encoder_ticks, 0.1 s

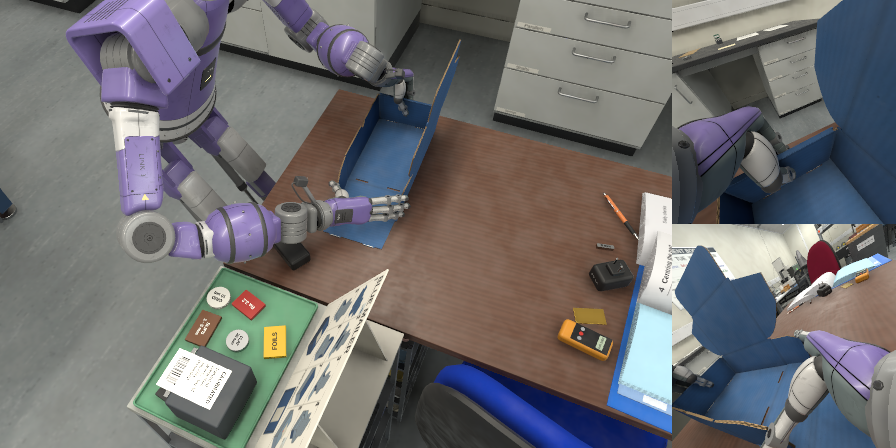R joints 48 47 -61 102 110 -6 4, 429 -9 789, -11 91 -41, 99 12 0, 96, tips 12 -31 113, 27 144 96, 4 150 106, -17 142 101. L joints 28 32 -21 125 -10 -110 115, 419 290 792, 33 -6 -94, -5 -100 4, 4, tips 14 -26 122, 22 -45 124, 4 -44 124, -12 -44 120. Torso joints 410. Base. Camera 768 -764 1771, -29 52 -80, 90 44 -4
2594,2578,1348,3212,3294,1974,2098,96,12,-31,113,27,144,96,4,150,106,-17,142,101,2371,2412,1807,3466,1937,800,3361,4,14,-26,122,22,-45,124,4,-44,124,-12,-44,120,410,0,0,2048

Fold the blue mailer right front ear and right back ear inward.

2599,2577,1341,3211,3292,1976,2102,95,8,-28,114,25,148,91,4,150,106,-17,142,101,2369,2411,1805,3463,1936,804,3362,0,15,-50,114,19,-32,118,5,-36,119,-11,-43,119,410,0,0,2048
